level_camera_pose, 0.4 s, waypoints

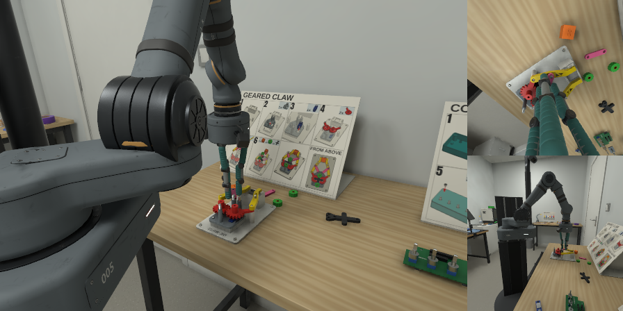R -18 332 662, 0 100 1, 44 -1 90, 21. Base. Camera 399, -1 34 94, 100 4 0
R495583415500600501544499590021 B500500500

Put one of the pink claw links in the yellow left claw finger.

R496583415500600500544500590031
